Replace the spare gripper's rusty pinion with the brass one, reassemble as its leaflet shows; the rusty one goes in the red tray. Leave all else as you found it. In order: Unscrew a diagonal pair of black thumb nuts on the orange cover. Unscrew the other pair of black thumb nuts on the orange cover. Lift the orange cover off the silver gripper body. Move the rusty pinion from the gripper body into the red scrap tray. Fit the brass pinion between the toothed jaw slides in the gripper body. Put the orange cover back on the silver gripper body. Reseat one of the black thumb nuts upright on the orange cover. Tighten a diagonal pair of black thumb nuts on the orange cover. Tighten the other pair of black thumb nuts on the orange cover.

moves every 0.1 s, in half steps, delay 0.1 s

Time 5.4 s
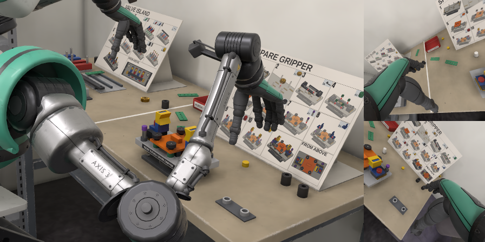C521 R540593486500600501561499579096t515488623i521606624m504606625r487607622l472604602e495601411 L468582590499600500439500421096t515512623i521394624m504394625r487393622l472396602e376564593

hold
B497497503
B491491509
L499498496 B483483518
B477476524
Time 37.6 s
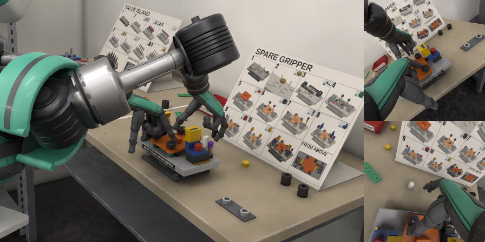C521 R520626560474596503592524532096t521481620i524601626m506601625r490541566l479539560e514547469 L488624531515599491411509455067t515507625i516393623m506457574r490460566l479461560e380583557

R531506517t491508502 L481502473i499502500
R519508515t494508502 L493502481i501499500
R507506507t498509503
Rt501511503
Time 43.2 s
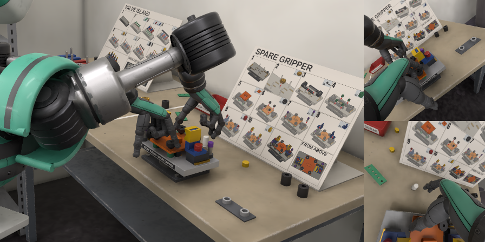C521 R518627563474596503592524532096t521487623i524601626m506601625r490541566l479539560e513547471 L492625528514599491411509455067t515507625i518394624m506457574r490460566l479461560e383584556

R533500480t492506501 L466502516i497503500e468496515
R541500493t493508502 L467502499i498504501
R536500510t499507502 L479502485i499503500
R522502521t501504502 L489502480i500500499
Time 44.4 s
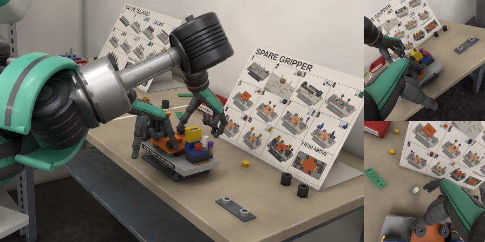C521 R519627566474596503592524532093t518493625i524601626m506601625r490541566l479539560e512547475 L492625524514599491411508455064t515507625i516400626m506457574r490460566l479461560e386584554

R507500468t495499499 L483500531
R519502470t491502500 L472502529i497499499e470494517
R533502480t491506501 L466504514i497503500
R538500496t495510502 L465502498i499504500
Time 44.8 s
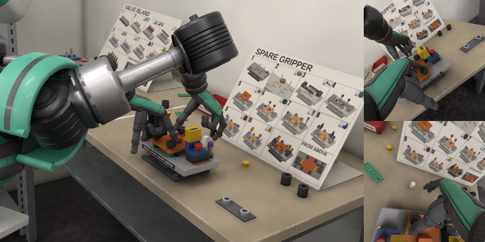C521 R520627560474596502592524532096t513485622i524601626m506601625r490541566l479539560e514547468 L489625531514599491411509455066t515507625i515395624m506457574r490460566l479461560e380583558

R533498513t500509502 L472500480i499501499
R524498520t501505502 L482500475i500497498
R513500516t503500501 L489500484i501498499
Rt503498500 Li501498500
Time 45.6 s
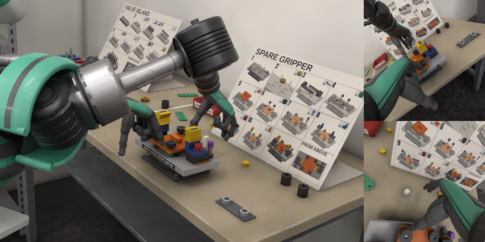C521 R526627563474596503592524532093t514493624i524601626m506601625r490541566l479539560e514548471 L483625527514599491411509455064t515507625i515399625m506457574r490460566l479461560e378584558

R484498523 L524500484
R477500522 L532500485
R470500515 L535500490
R465500500t500496499 L531502505i501492498
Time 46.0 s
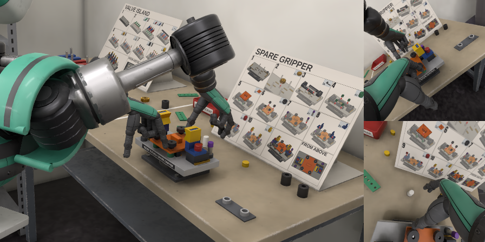C521 R523626567474597503592524532090t516496625i524601626m506601625r490541566l479539560e512548475 L489625523514599491411508455061t515507625i515405627m506457574r490460566l479461560e384584555

R467500487t498495499 L523500518i499493498
R482500475t497496499 L507498527
R499500468t495497499 L491500532i498498499e482492511
R514498459 L480500536e470494517
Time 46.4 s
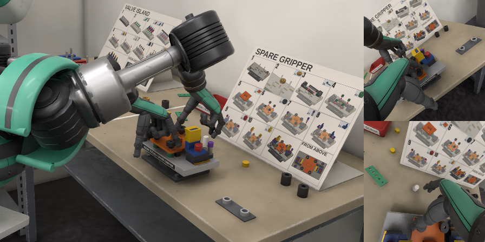C521 R517626565474596503592524532095t520491624i524601626m506601625r490541566l479539560e512546473 L493625526514599491411508455066t515507625i516395624m506457574r490460566l479461560e385584555

R519500458t491503500 L473500535i498504501
R516500473t493507502 L483500519i500504501
Rt498505501 L495500507i500501500
R502500500t502502501
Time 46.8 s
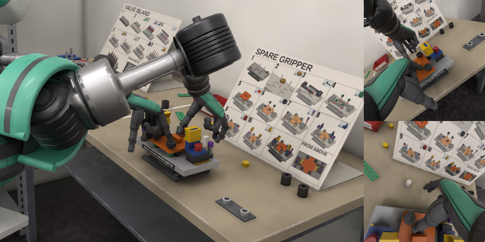C521 R520626557474596503592524532095t512491624i524601626m506601625r490541566l479539560e515546466 L489625533514599491411509455063t515507625i515402626m506457574r490460566l479461560e380583558

hold
Rt503500500
L500498500
hold
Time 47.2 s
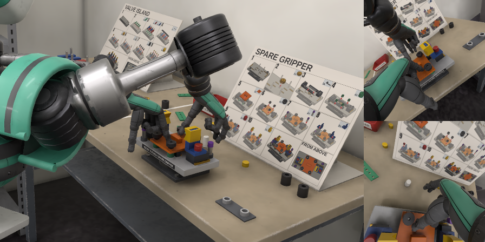C521 R520626558474596502592524532093t515493624i524601626m506601625r490541566l479539560e515546466 L488625533514599491411509455062t515507625i515404626m506457574r490460566l479461560e380583558

L500498498
hold
hold
R500496500t500501500 L498494500i501495499
R500484500t500507500i500494500m500494500 L498468500t500495500i501500499
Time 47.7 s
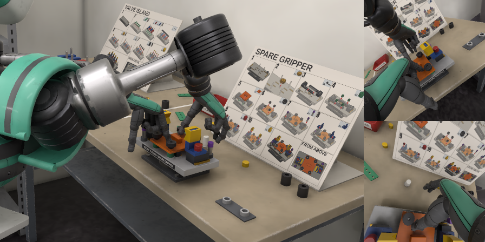C521 R520626557474596502592524532093t515493624i524601626m506601625r490541566l479539560e515546466 L488625533514599491411509455062t515507625i515404626m506457574r490460566l479461560e380583558

R500468500t500512500i500488500m500488500 L498438500t500489500i500507499
R500456498t500512500i500489500m500488500 L494418503502502500500t500489500i500510500
R498452498t500512500i500490500m500488500 L487416510504506499500t500490499i500510499
R491456495499496496500t500513500i500489500m501488500 L474444529510516498500t500490500i500511500e468470513
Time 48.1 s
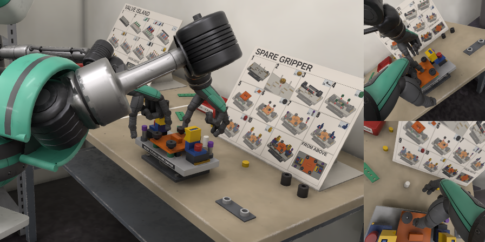C521 R521621557474596503592524532071t515504624i524590626m506591625r490541566l479539560e515545465 L488614533514599492411509455049t515497625i515409626m506457574r490460566l479461560e380579558

R485464492497494492500t500513500i500489500m501488500 L459476545516524499500t500489500i500511500
R480476491496490488500t500511500i500489500m500488500e497490494 L450494553518530499500t500489500i500512500
R476484490496488487500t500509500i500489500m500490500 L448500555518532497500t500491500i500505500
R475488486494486487500t501511498i499493499m500494498r500500499l500500499 L449502557518532497500t500498500i500504500
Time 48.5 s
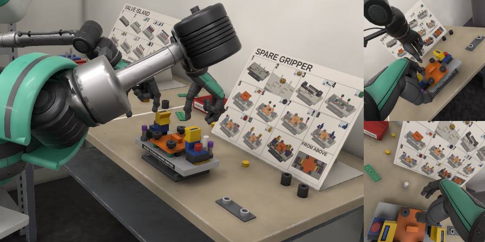C521 R517613556480598499591519537039t515520624i524575626m506574625r490541566l479539560e513541463 L479606543515599501404514474027t515483625i515425626m506457574r490460566l479461560e366575563

R473490486494486487500t500499500i500497500m500498500r501500500l500499500 L448502555518530499500t500498500
R473490486495486485500t500499500i500498500 L448502555518530499500t500496499i500507499r500500499l500500499
R473490486495486485500t501516496i499489498m499491498r500500499l501500499 L448502555518532497500t501482496i502519495m500500498r500500497l501500497
R471490486494486487500t500501500i500499500m500499500r500500501l501500500 L447502557518532497500t500499500i500499500m500500501r500500499l501500500
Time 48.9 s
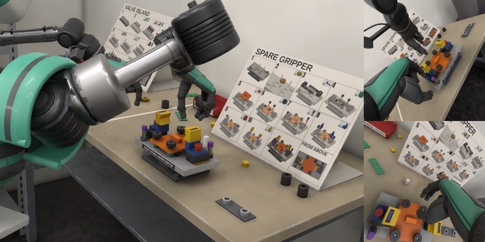C521 R512611552491599494588511545031t515524624i524569626m506570625r491541566l478539560e512538462 L468607555517598510402518499020t515478624i516430625m506457574r490460566l478461560e351578564

R471490486494486487500 L447502557518532499500i499493501m500500501r500500501l500500501e443504499
R473490484496488487500t499491502i501506501r500500501l500500501 L447502557518530499500e447502497
R475490484496488487500e497494496 L450502555518530499500
R478490487496488487500e502502500 L457502548516526499500
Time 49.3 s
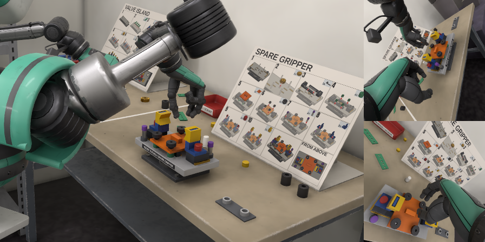C521 R507609549502600490584504553029t515525624i524569625m506569625r490540566l479539560e510535461 L457607568522596519404518524021t515478624i515427625m506457574r490460566l478461560e340579564

R482494491496490490500e504508501 L465502536514520500500
R491496493497494494500 L479502522508512499500
hold
hold
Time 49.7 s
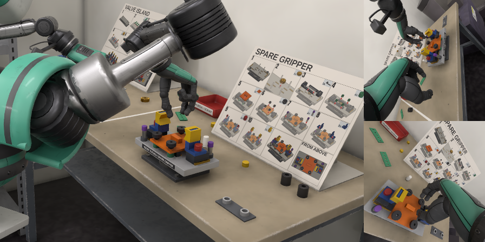C521 R504608547509599488581500559030t515524624i524569625m506569625r490540566l479539560e511536461 L451607575526594523409517537022t515479624i515427625m506457574r490460566l478461560e336581563

R500500500
hold
hold
hold
R498498500
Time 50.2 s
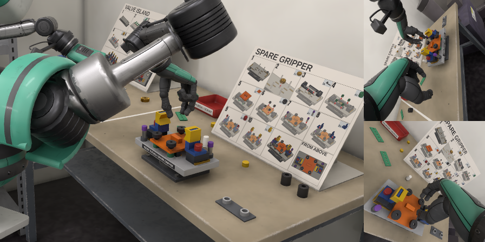C521 R504608547509599488581500559030t515524624i524569625m506569625r490540566l479539560e511536461 L451607574526594523409516537022t515479624i515427625m506457574r490460566l478461560e336581563

hold
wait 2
R500522498
R498546498
R500558498500502500500
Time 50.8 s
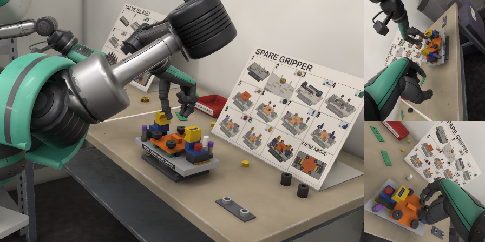C521 R504611547509599488581500559030t515524624i524569625m506569625r490540566l479539560e511536462 L451607574526594523409516537022t515479624i515427625m506457574r490460566l478461560e336581563

R500556500
R500550500 L500498500
R500540498e510524511
R500522498e511522504
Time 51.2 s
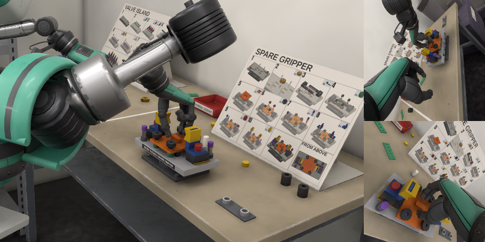C521 R504623547509599488582500558030t515524624i524569625m506569625r490540566l479539560e512541466 L451607575526594523409516537022t515479624i515427625m506457574r490460566l478461560e336581563

hold
hold
R498500500
Rt500503500i500497500m500498500
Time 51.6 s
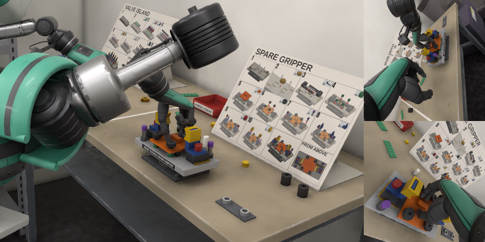C521 R504624547509599488582500558030t515524624i524569625m506569625r490540566l479539560e513542466 L451607574526594523409516537022t515479624i515427625m506457574r490460566l478461560e336580563

Rt500505500i500495500m500495500
Rt500505500i500495500
Rt500504500i500495500m500495500
Rt500504500i500495500m500495500
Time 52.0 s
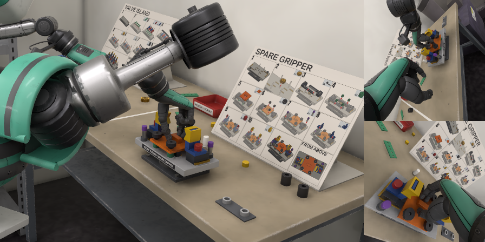C521 R504624547509599488582500558020t515530624i524564626m506564625r490540566l479539560e513542466 L451607574526594523409516537022t515479624i515427625m506457574r490460566l478461560e336580563

Rt500504500i500494500m500495500
Rt500504500i500494500m500495500
Rt500504500i500494500m500495500
Rt500501500i500498500m500499500
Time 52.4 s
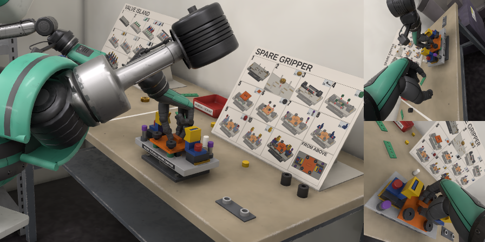C521 R504624547509599488582500558011t515533625i524559626m506560626r490540566l479539560e513542466 L451607574526594523409516537022t515479624i515427625m506457574r490460566l478461560e336580563

Rt502520492i498489495m499491495r500500498l500500498
Rt505538480i496480490m499482489r500500497
Rt507548468i494473486m498476485l501500497
Rr500500497
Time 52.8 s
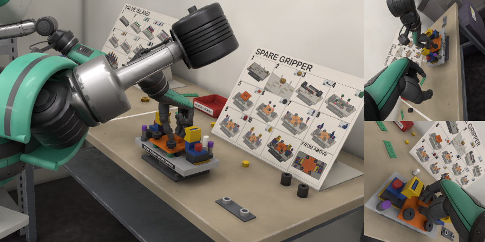C521 R504624547509599488582500558007t517535624i527557625m510558624r490540564l479539558e513542466 L451607574526594523409516537022t515479624i515427625m506457574r490460566l478461560e336580563

Ri492475487r500500497l501501497
hold
Ri494474486r500500497l500500498
Rl500500498
Rr500500497l500500498
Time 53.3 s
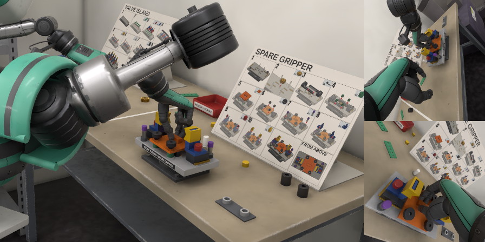C521 R504624547509599488582500558007t515536623i524558625m507559625r491540559l479540554e513542466 L451607574526594523409516537022t515479624i515427625m506457574r490460566l478461560e336580563

hold
Rr499501498l500501498
R502498500
hold
Rt508545469r500501499l500501499
R500500498
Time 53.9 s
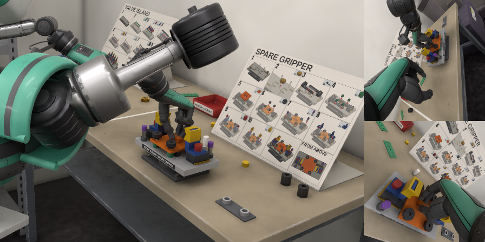C521 R504624547509599488582500558007t515536623i524558625m507558625r490542556l478541551e513542466 L451607575526594523409516537022t515479624i515427625m506457574r490460566l478461560e336580563

hold
R500496498t508545470r500502499
R500492500
R500488500
R500486500
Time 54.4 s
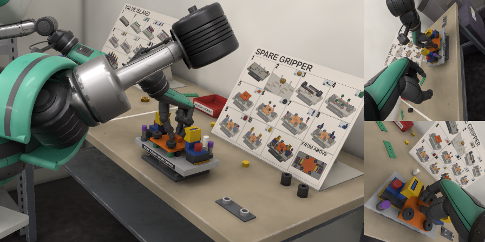C521 R504623547509599488582500558007t515536623i524558625m507558625r490543556l478541551e513542466 L451607575526594523409516537022t515479624i515427625m506457574r490460566l478461560e336580563

R500488498
hold
hold
hold
R500482500
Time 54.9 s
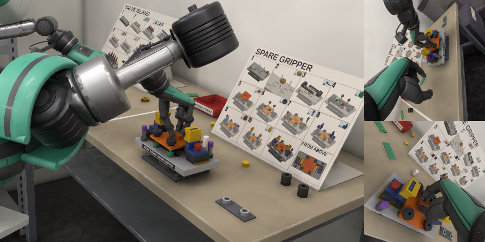C521 R504622547509599488582500558007t515536623i524558625m507558625r490543556l478541551e513541465 L451607575526594523409516537022t515479624i515427625m506457574r490460566l478461560e336580563

R500464500
R500446498
R500438498
R500426498
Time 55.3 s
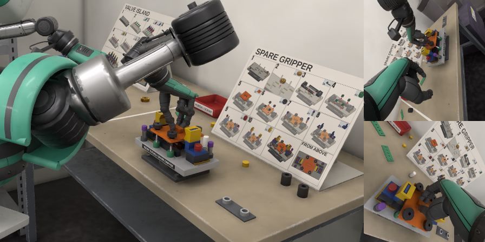C521 R504614547508599488582500558007t515536623i524558625m507558625r490543556l478541551e512538462 L451607575526594523409516537022t515479624i515427625m506457574r490460566l478461560e336580563

R501422494 L503500495
R513438469 L523500480504508501500
R525462443 L546500460510516500500
R536484423 L567500442514524498500
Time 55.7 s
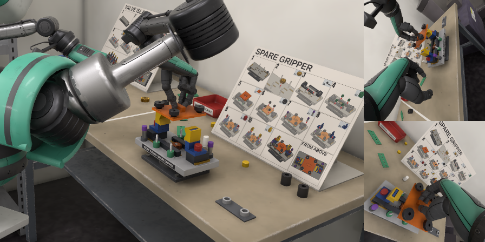C521 R506600543509599488582500558007t515536623i524558625m507558625r490543556l478541551e513537452 L454608572527593523410515541022t515479624i515427625m506457574r490460566l478461560e341581564

R539494415 L578500434516526497500
R536498413 L582500432518528497500e579492501
R537500415 L580498432518528497500e581488497
R537500415 L580500432518528497500e584494490
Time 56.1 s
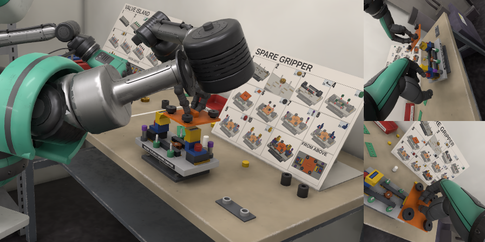C521 R514599525508599489582500558007t515536623i524558625m507558625r490543556l478541551e519551432 L471608558533590529420511559022t515479624i515427625m506457574r490460566l478461560e357579564

R535500415 L578502432516528497500e585496486
R534500421 L575500437516526497500
R531502428 L569500442514524498500
R525500441498502500500 L555498454512520498500
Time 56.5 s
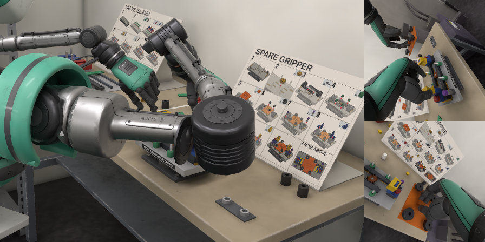C521 R521599508508599489581500558007t515536623i524558625m507558625r490543556l478541551e519582419 L488608545540586532434503575022t515479624i515427625m506457574r490460566l478461560e375579560

R517500457e483564483 L539498467508514497500
R508498476 L519498483504506497500
Rt509545470i494473486m498476485 L503500493502502498500
L498500500
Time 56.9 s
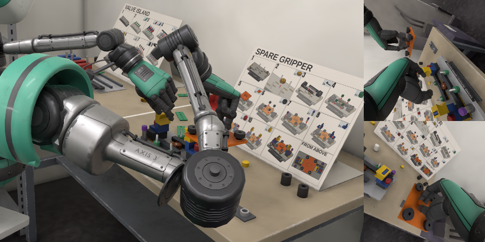C521 R525599501508599489581500558007t515536623i524558625m507558625r490543556l478541551e516591417 L496608539543584532440500580022t515479624i515427625m506457574r490460566l478461560e381578558

R500498500
L502502502
L509522505500504500500
L516544512500508500500
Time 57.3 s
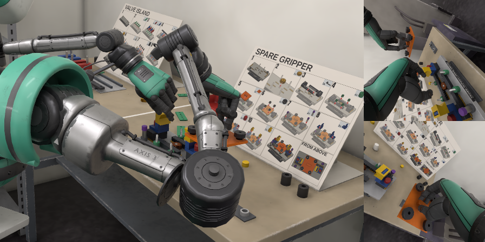C521 R525599500508599488582500558007t516536623i524558625m506558625r490543556l478541551e516590417 L496608539544584532441500581022t515479624i515427625m506457574r490460566l478461560e381580557

L519556519500508500500
L521558519500508500500
L521558517500510500500e520526485
L519556515500508500500
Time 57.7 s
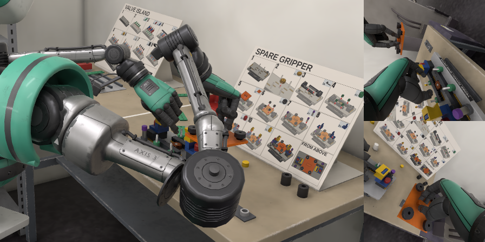C521 R525599500508599488582500558007t516536623i524558625m506558625r490543556l478541551e516590417 L500620543546584529446500584022t515479624i515427625m506457574r490460566l478461560e385587554

L514550512
L509540507
L503520504502500500500
L500506500
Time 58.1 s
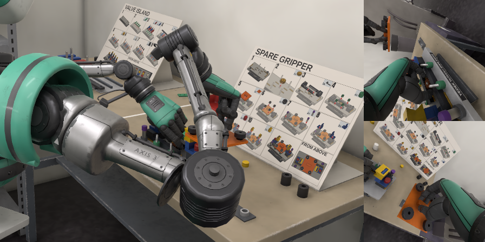C521 R525599500508599488582500558007t516536623i524558625m506558625r490543556l478541551e516590417 L503630545547584527449500586022t515479624i515427625m506457574r490460566l478461560e387590552

hold
hold
Lt500496500i500502500
Lt500494500i500504500
hold
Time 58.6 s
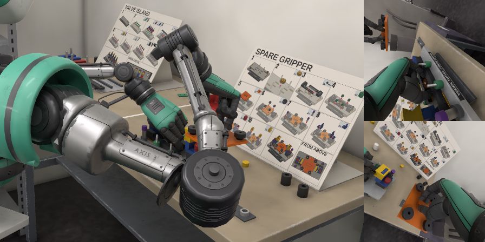C521 R525599500508599488582500558007t516536623i524558625m506558625r490543556l478541551e516590417 L503630545547584528449500586019t515476624i515428625m506457574r490460566l478461560e388591552

Lt500495500i500505500
Lt500495500i500505500
Li500505500
Lt501495500i501505500
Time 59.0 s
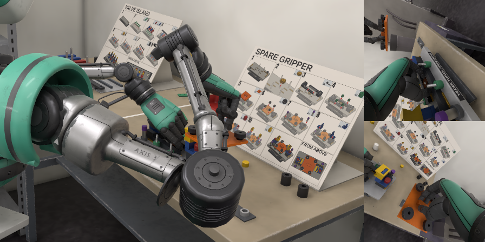C521 R525599500508599488582500558007t516536623i524558625m506558625r490543556l478541551e516590417 L503630545547584528449500586012t514471625i515432625m506457574r490460566l478461560e388591552

Lt501500500i501506500
Lt501498499i501502499
Lt501492498i501507498m500500499r500500499l501500499
Lt502485495i502512496m500500497r500500497l501500497
Rt508545471i494472485 Lt502482494i502516495
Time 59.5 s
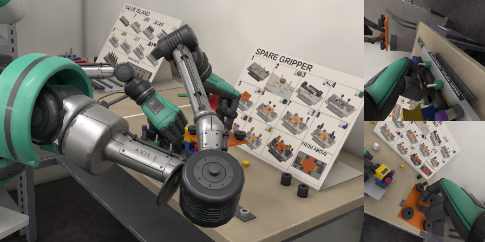C521 R525599500508599488582500558007t516536623i524558625m506558625r490543556l478541551e516590417 L503630545547584528449500586009t514470624i515435625m506457574r490460566l479461559e388591552

Lt502486496i502513496m500500497r500500497l501500497
Lt502489497i502511497m500500497r500500497l501500497
Lt502494499i501506499m500500497r500500497
Lt502493498i501507498m500500497r500500497l500500498
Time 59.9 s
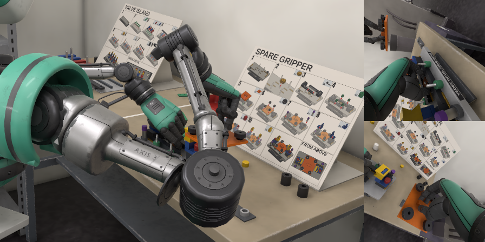C521 R525599500508599488582500558007t515536623i524558625m506558625r490543556l478541551e516590417 L503630545547584528449500586007t514468624i515435625m506456569r490460562l479461555e388591552

Lt501491498i501509498m500500497r500500497l500500498
L498498500t502488497i502511497m500500497l500500498
L498490500t502486496i502513496m500500497r500499498l500499498
L500480500t502492498i501508498m500500497
